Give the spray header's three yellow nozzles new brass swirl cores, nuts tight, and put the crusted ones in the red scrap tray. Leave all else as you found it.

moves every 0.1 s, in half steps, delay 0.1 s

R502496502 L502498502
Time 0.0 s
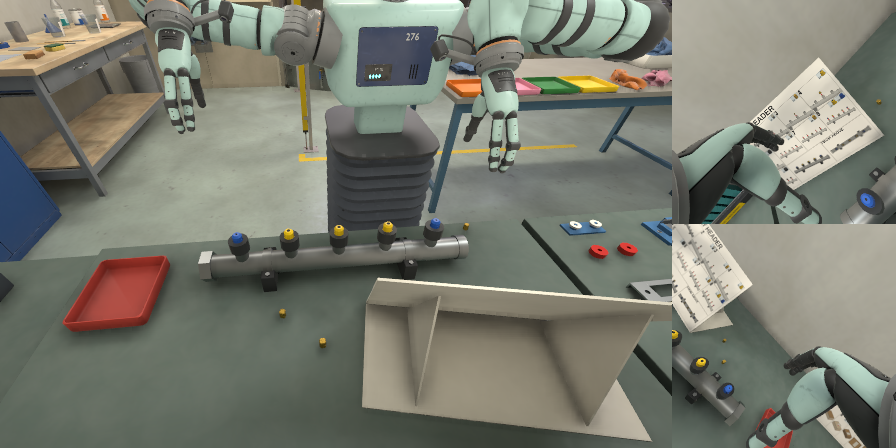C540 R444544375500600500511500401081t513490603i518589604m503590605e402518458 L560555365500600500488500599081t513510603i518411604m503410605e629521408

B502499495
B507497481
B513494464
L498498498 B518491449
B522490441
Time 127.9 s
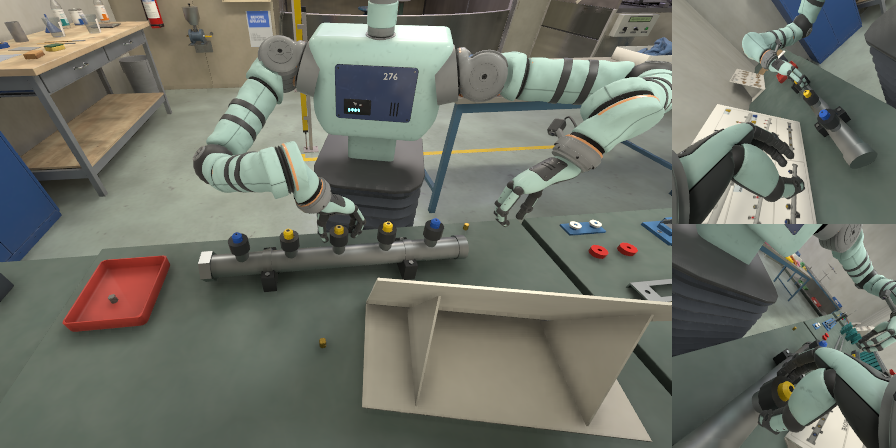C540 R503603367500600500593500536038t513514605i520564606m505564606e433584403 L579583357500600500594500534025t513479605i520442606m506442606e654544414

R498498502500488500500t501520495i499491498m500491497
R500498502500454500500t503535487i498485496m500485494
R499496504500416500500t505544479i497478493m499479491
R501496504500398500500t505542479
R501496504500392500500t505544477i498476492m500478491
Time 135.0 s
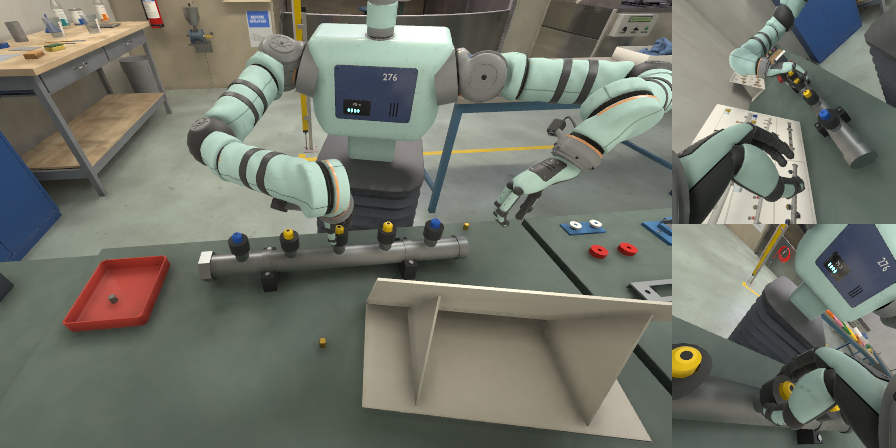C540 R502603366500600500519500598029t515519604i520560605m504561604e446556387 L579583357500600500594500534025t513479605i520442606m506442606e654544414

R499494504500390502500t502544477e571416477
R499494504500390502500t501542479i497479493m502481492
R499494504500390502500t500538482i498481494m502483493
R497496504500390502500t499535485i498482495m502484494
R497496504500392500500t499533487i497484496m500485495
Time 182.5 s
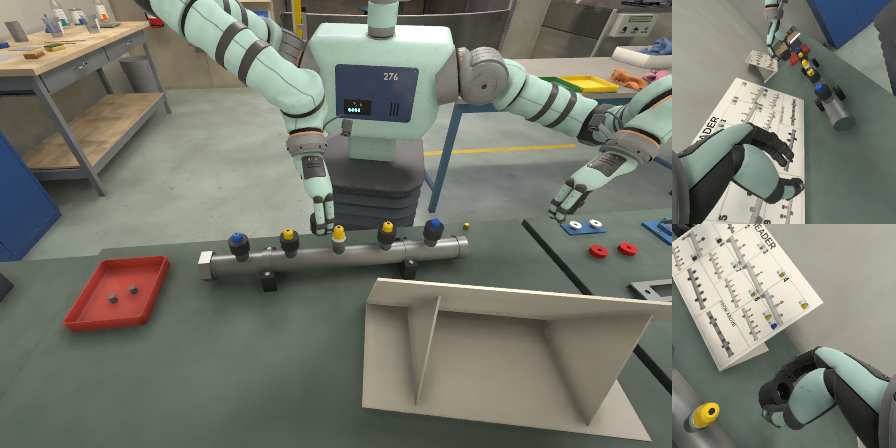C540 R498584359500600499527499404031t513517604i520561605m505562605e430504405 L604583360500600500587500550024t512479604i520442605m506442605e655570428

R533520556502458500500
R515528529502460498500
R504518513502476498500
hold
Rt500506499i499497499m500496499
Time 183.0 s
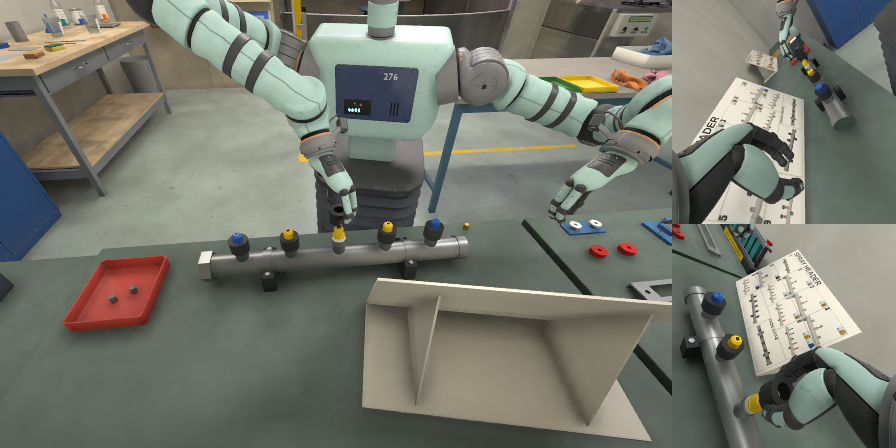C540 R502589366500600500552500414031t513517604i520561605m505562605e429507404 L604583360500600500587500550024t512479604i520442605m506442605e655570428

hold
R500502502
R500518502
R497534504
R497540504
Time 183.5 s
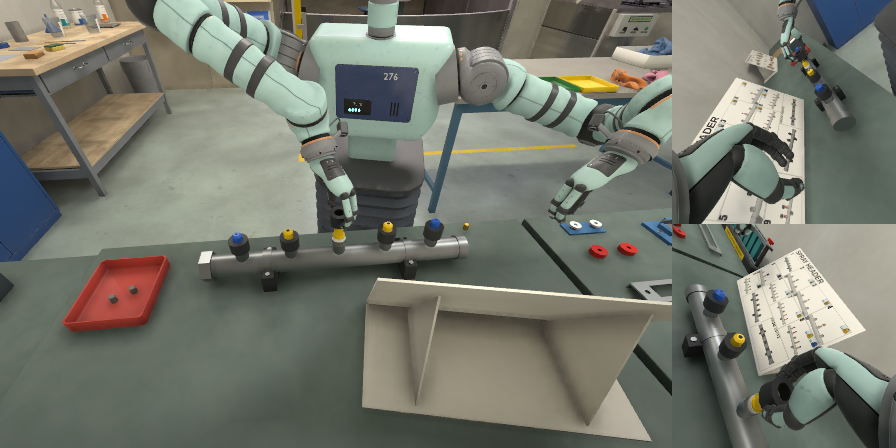C540 R503593367500600500551500414032t513517604i520561605m505562605e429510402 L604583360500600500587500550024t512479604i520442605m506442605e655570428

R498536502
R500526502
R499520504
R497518504
R498514502
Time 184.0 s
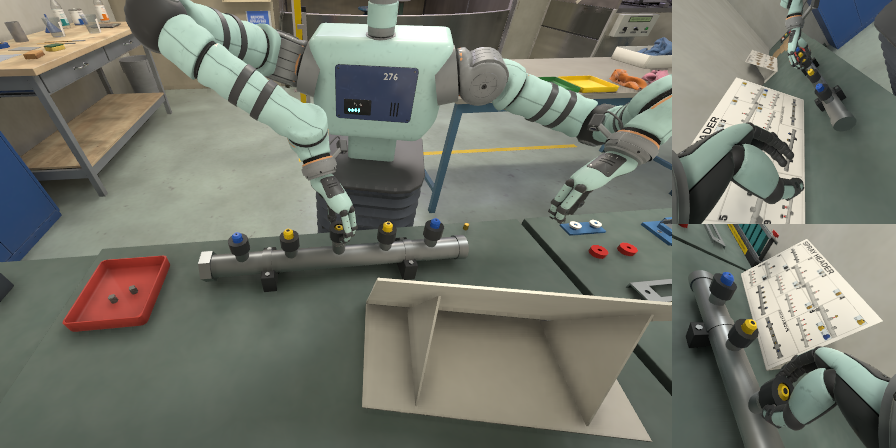C540 R503601367500600500551500414032t513517604i520561605m505562605e429517399 L604583360500600500587500550024t512479604i520442605m506442605e655570428

R498508502
hold
Rm500495499
Rt500508499i500496500
R497498504500506500500t500513498i499493499m500492498
R497500504500542500500t502528491i499486497m500485495e527498484
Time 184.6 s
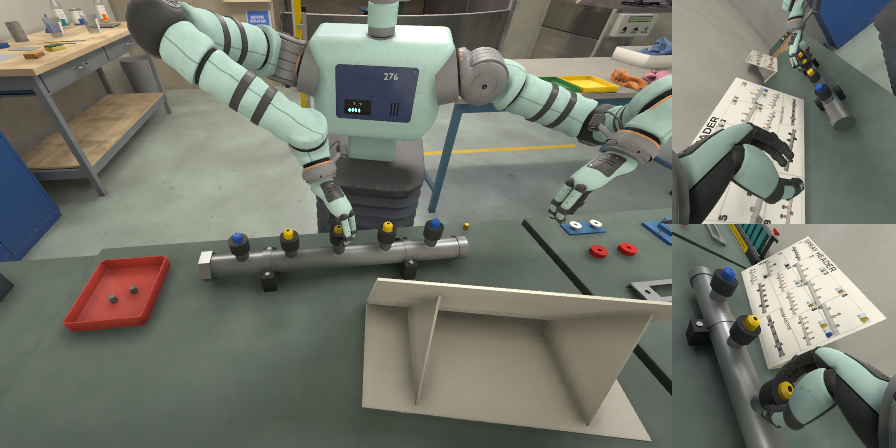C540 R503602367500600500550500413031t512518604i520561605m505562605e429518398 L604583360500600500587500550024t512479604i520442605m506442605e655570428

R498500502500582500500t505541481i498478493m499478491
R500500502500602500500t505543478i497476492m499476490
R500500502500604500500t506544476i496476491m498475489
R498500502500604500500
R495500503500606502500t507543478i497477492
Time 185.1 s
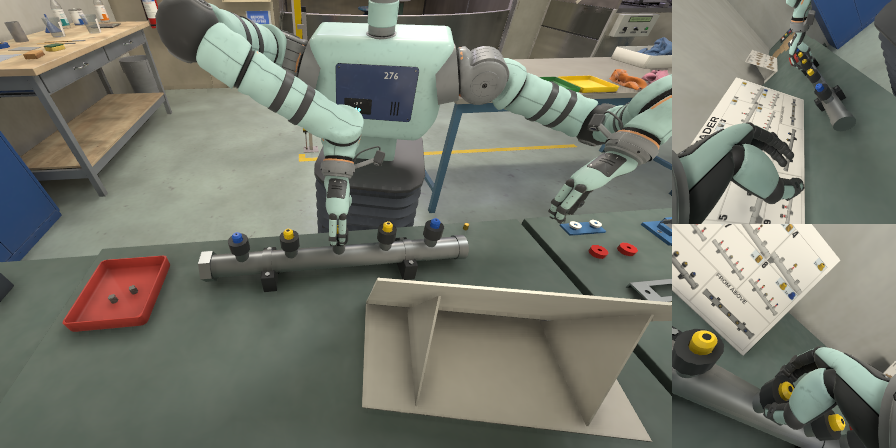C540 R503602366501600500465500406028t513519604i519560605m500559604e448518390 L604583360500600500587500550024t512479604i520442605m506442605e655570428

R495500503500606502500t505540480i499478492m505480491
R495500503500604500500t501537483i499479493m507484493
R497500504500604500500t500533486i498482495m506485494
R500500502500604500500t500530489i497484496m502486495
R500500502500604500500t501526491i497486496m501487495e524544488
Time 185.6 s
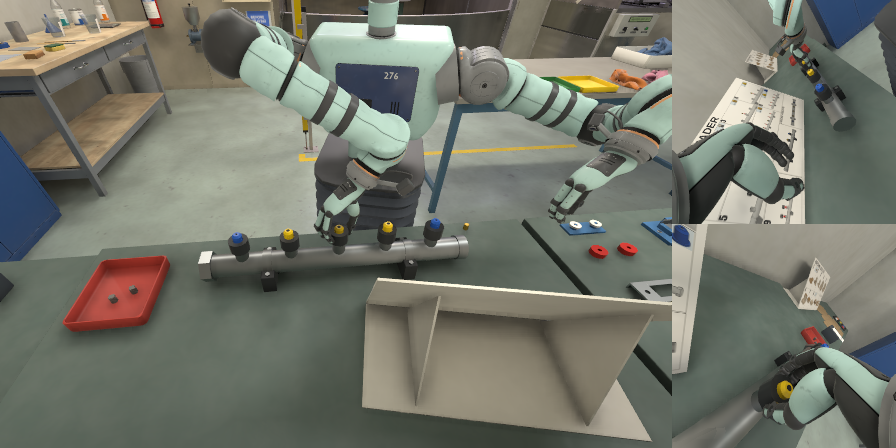C540 R503602366500600500403500478029t511519604i522560605m505560605e462524386 L604583360500600500587500550024t512479604i520442605m506442605e655570428

R497500504500604500500t502523493i497488497m501488496
R497500504500604500500t503521494m501489496
R497500504500604500500i496489497
R499500504500604498500m500488496
R499500504500604498500t505528491i496486496m500486495e464566498
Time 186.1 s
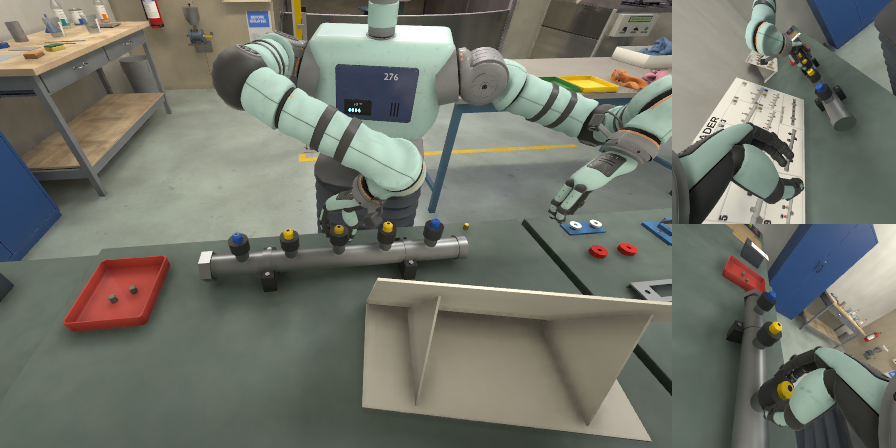C540 R503603366500600500427500569029t511518604i522560605m505561605e461536384 L604583360500600500587500550024t512479604i520442605m506442605e655570428

R499500504500604500500t505536485i496481494m499482493
R499500504500604500500t506542480i496477492m499479491
R499500504500604498500t506543478i496476491m499478490
R499500504500606498500e435594528
R499500504500606498500t506541480i496478492m501480491
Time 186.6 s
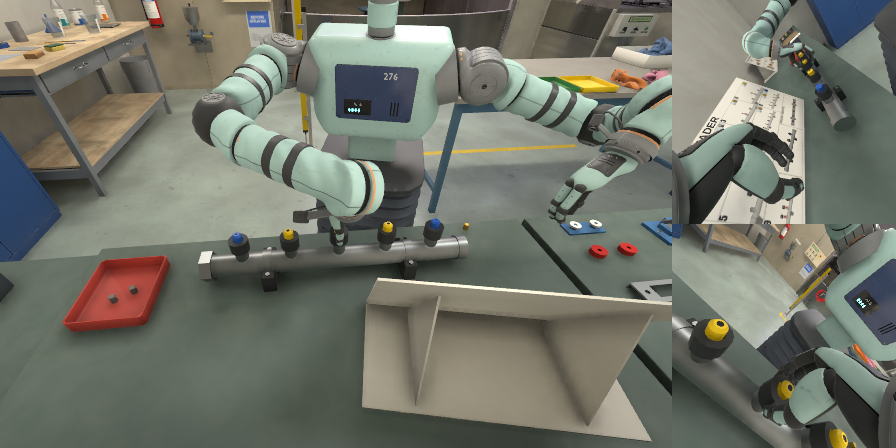C540 R502603366500600500516500599028t512519604i522559605m503559605e445557387 L604583360500600500587500550024t512479604i520442605m506442605e655570428

R501500504500604498500t505537484i496480493m502482493
R501500504500604500500t504533487i496483494m502484494
R499500504500606500500t504530489i496485495m501487495e460592558
R499500504500604498500t504527491i496487496m501488496
R500500502500604498500t504525493i496488497m501489497
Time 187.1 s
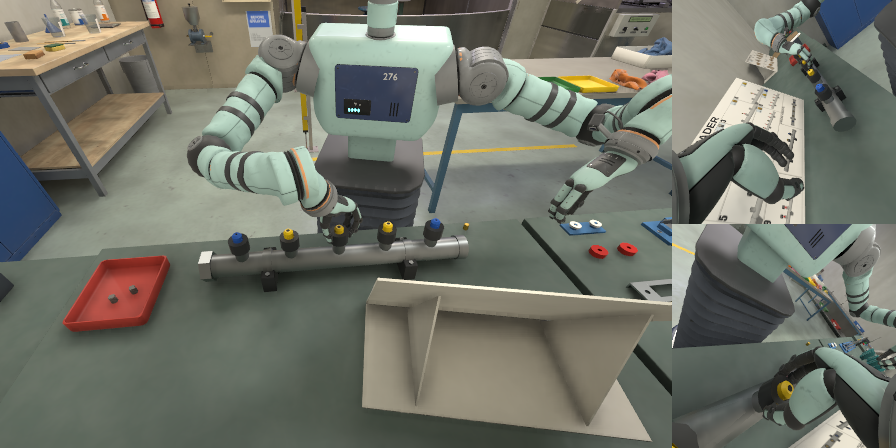C540 R502603367499600500591501541029t511518604i521559605m504559605e433581401 L604583360500600500587500550024t512479604i520442605m506442605e655570428

R500500502500604498500t504524493e488574559
R500500502498598498500m501490497
R500498502498562498500t504525493
R500498502500522498500t504531489i497484496m501486495
Rt506539483i497480493m500482492
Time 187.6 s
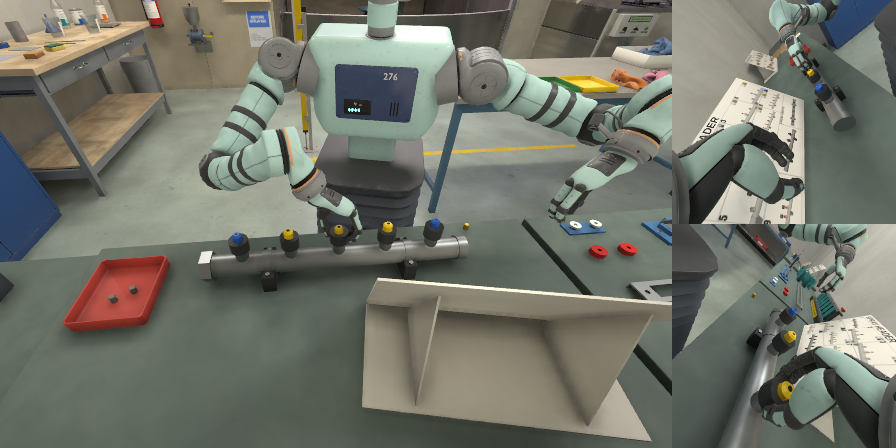C540 R503603366500600500597500476029t512517604i520559605m505560605e431593411 L604583360500600500587500550024t512479604i520442605m506442605e655570428

Rt506541482i497479493m500481492
Rt504532488i498484495m500486494
Rt501511498i499495499m501495499
R500496502500498500500t500499500i500501500m500501500
R499496504500496500500t500498500i499502500m500502500
R497496504500490500500t500498500i499502500m500502500
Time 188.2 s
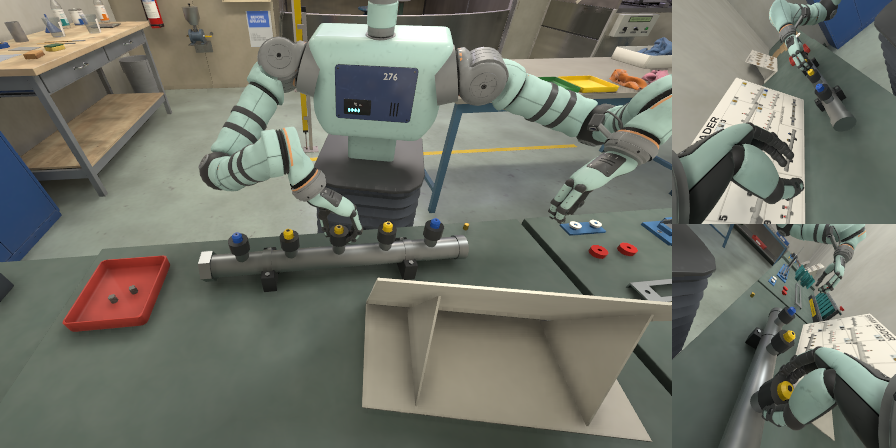C540 R503603366500600500597500477032t512516605i521560605m504561605e431593411 L604583360500600500587500550024t512479604i520442605m506442605e655570428

R498498502500454500500t500498500i500502500m500502500
R498498502500416500500t500495500i500506500m500505500
R498498502500398500500t500493500i500507500m501508500
R500496502500392500500t501495500m501505500e524424439
R500496502500390500500t501498500
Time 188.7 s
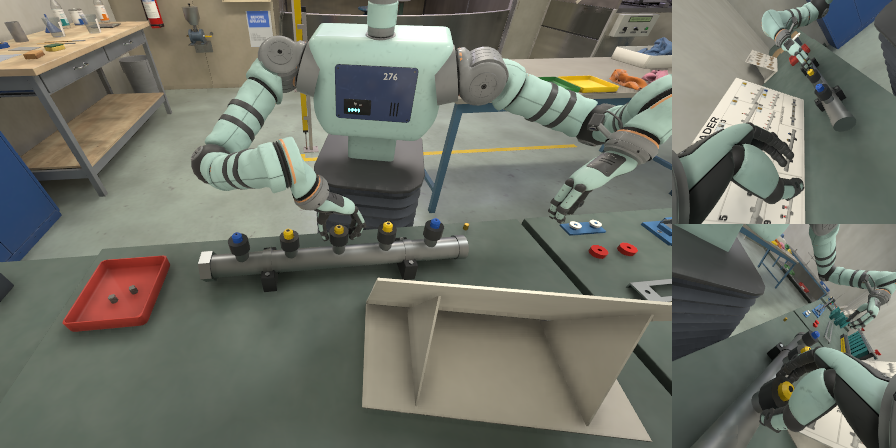C540 R502603367500600500592500540045t512510605i520567605m505568605e433579400 L604583360500600500587500550024t512479604i520442605m506442605e655570428

R500496502498390500500t501501500
R498496502498392500500
R498496502500392500500
R498496502500390500500
R500496502498390500500
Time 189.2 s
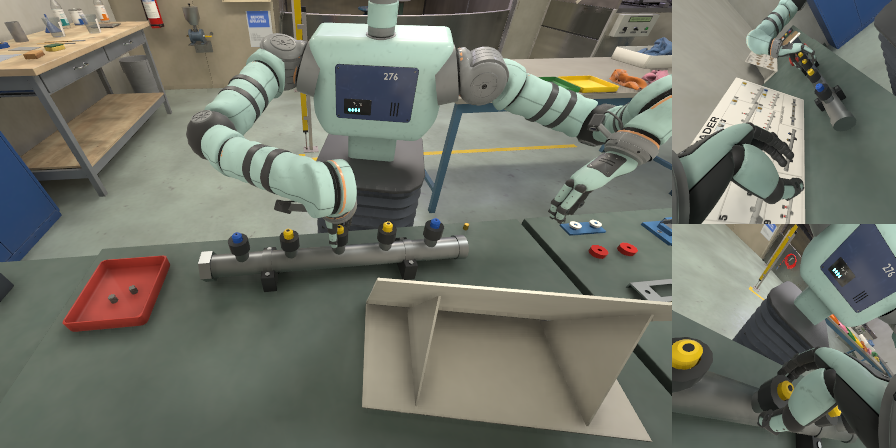C540 R503603367500600501512499599046t513510605i520569605m505568605e448552386 L604583360500600500587500550024t512479604i520442605m506442605e655570428

R500496502498390500500e568424483
R499496504498388502500
R497496504498388502500
R497496504500390500500
R499498504500390500500
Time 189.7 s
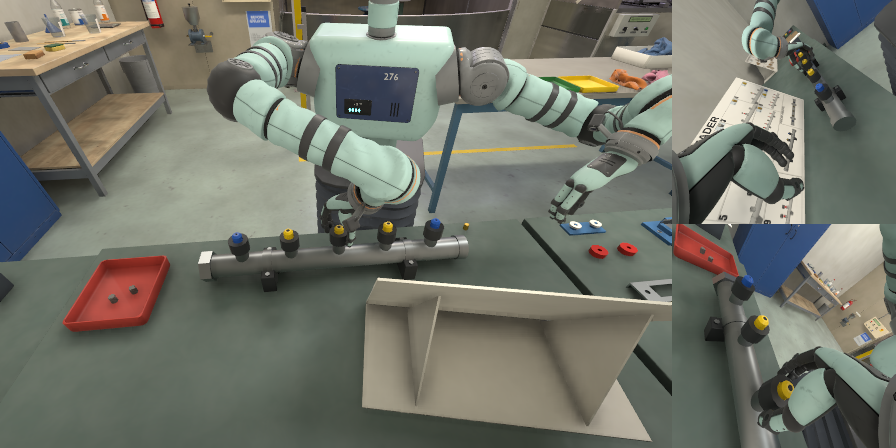C540 R502603366500600500420500560046t513510605i520569605m505568605e462533384 L604583360500600500587500550024t512479604i520442605m506442605e655570428

R500498502500390502500e513458506
R500496502500392502500
R499496504500392500500
R499496504500392498500
R497498504500392500500e453470512
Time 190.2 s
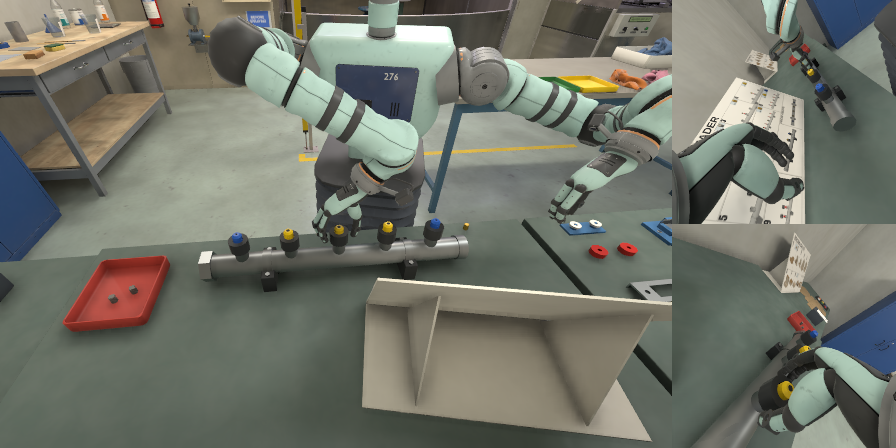C540 R503603366500600500408500461046t513510605i520569605m505568605e460521387 L604583360500600500587500550024t512479604i520442605m506442605e655570428

R498498502500392500500
R500498502500392500500
R497496504500392498500
R497496504500392498500
R498498502500392498500
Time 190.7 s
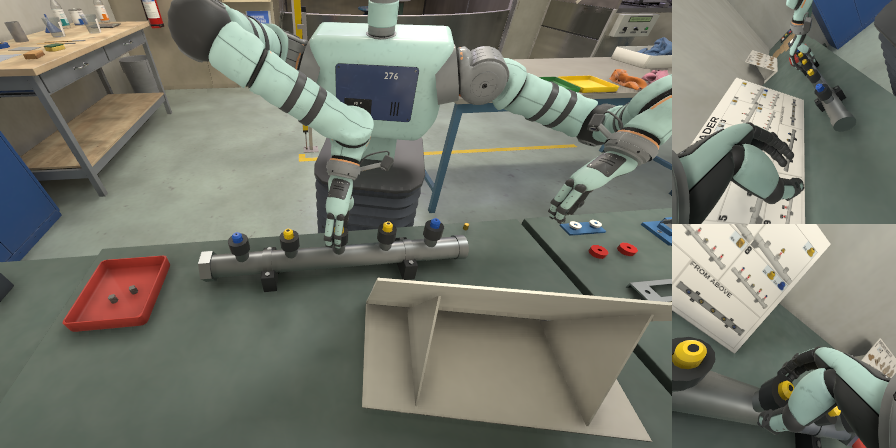C540 R503603367499600500488500401046t513510605i520569605m505568605e442516393 L604583360500600500587500550024t512479604i520442605m506442605e655570428

R498498502500400498500
R496496499500438498500
R498496500
hold
hold
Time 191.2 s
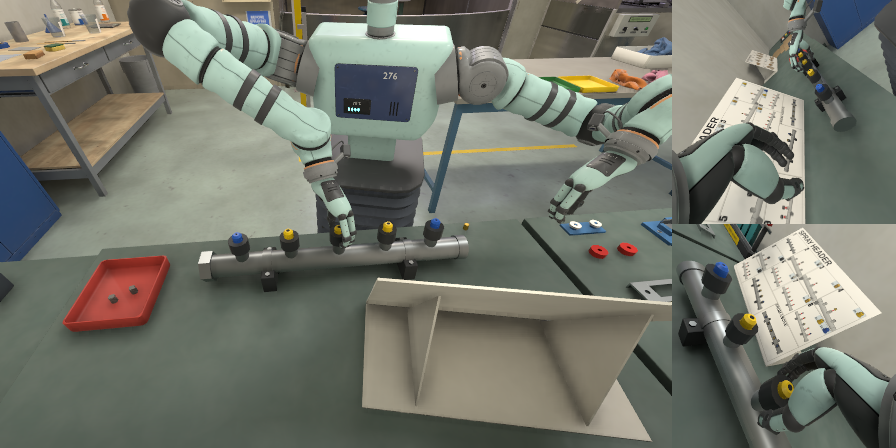C540 R503603367499600500546500411046t513510605i520569605m505568605e431517397 L604583360500600500587500550024t512479604i520442605m506442605e655570428

hold
hold
R496498501
hold
R498498500
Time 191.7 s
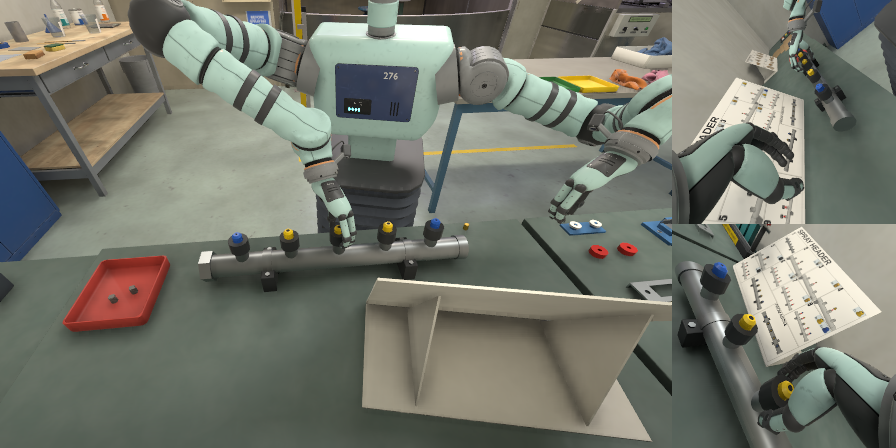C540 R502603367500600500545500411046t513510605i520569605m505568605e431517398 L604583360500600500587500550024t512479604i520442605m506442605e655570428

hold
hold
R499498504
Rt500506500i500494500m500494500
Rt500511500i500489500m500489500
R498498502500502500500t500506500i500497500m500498500
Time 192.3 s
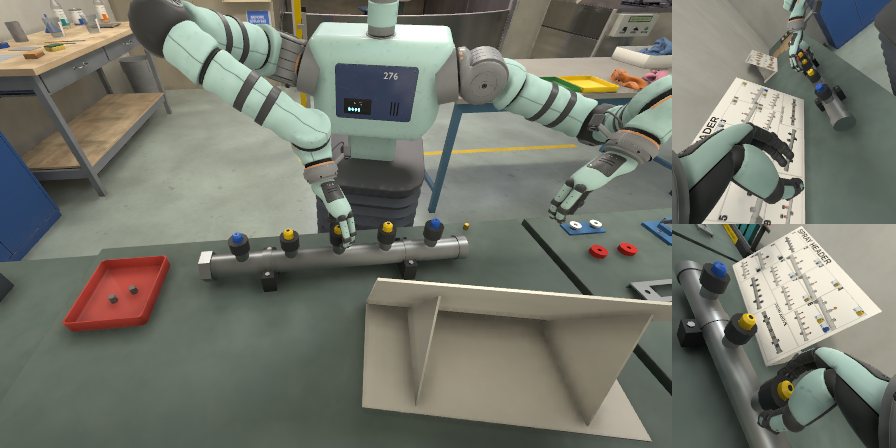C540 R502603366500600500545500411041t513512605i520566605m505566605e431517397 L604583360500600500587500550024t512479604i520442605m506442605e655570428

R498498502500504500500t501521495i499490498m500491497
R498498502500526500500t503535486i498484495m499484493
R500498502500566500500t505544477i498477492m499478490
R500496500500596500500t505542478
R498496500498608500500t505543477i497476492m499476490
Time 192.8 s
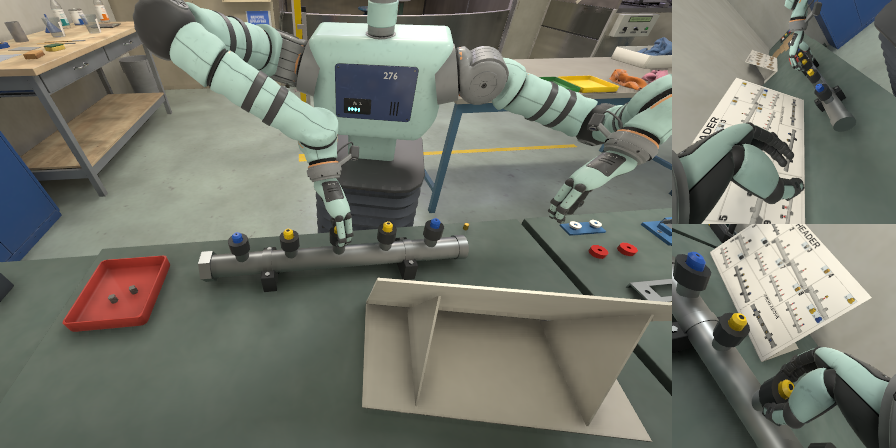C540 R502603367500600501512501401029t513520604i521561605m505562604e439518393 L604583360500600500587500550024t512479604i520442605m506442605e655570428

R498496500498610502500
R498496500500610502500m499477491
R498496500500610500500t506541479i496479493m501480492
R496498501498610500500t505537483i497482495m501483494
R496498501498610502500t505533486i497484495m501485494
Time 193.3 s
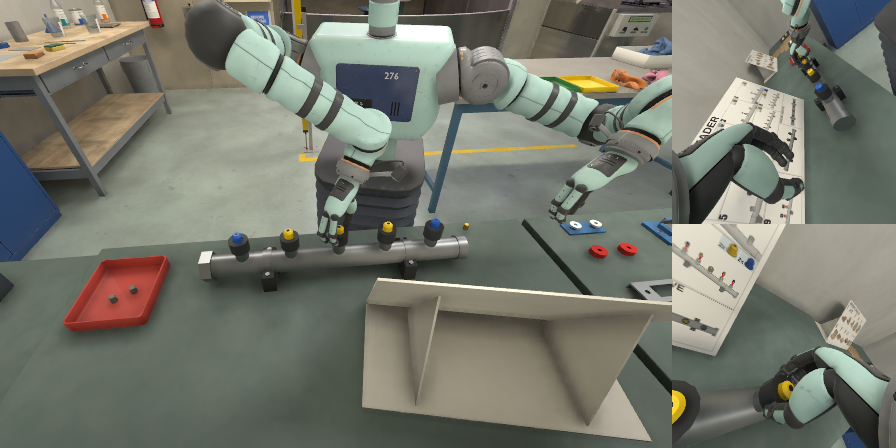C540 R503603366501600500421501439029t512519604i521560605m504560605e459522387 L604583360500600500587500550024t512479604i520442605m506442605e655570428

R498498502500610500500t505530488i498486496m500486495e533542487
R498498502500610500500t505528490i497488497m500488496
R496498501500610500500t505526491m500488496
R498498502500610500500t505528491i497487497m500487496
R498498502500610500500t504529490i498486496e479558494
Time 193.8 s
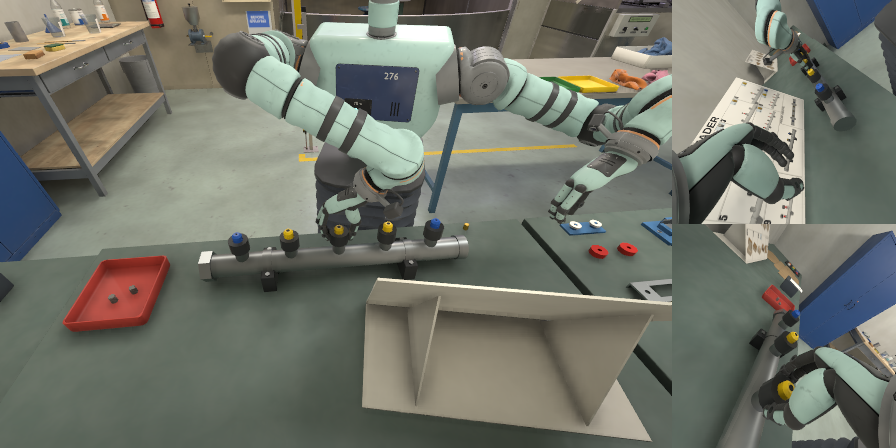C540 R503603366500600500407500538030t512518604i520560605m504561605e463533384 L604583360500600500587500550024t512479604i520442605m506442605e655570428

R498498502498610500500
R498498502498610500500
R497498504500610498500t504532488i497484496m501485495
R497498504500610498500t504533487i497482495m501484494e436588520
R497498504500608498500t504534486
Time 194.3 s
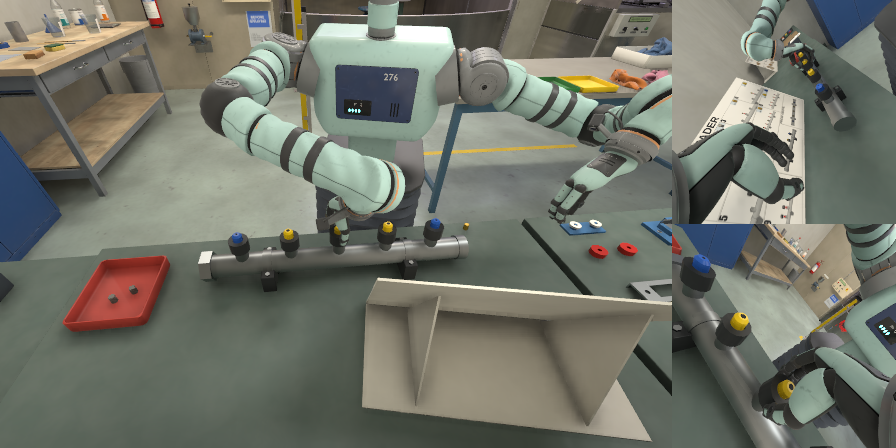C540 R503603366500600500486500599029t513519604i521560605m505561605e449553386 L604583360500600500587500550024t512479604i520442605m506442605e655570428

R497498504498608500500
R499498504498610500500t505533487i497483495
R499498504498610498500e450602556
R499498504498610498500t505531488i497484495m500485495
R500498502498610498500t505530489i497485495m500486495
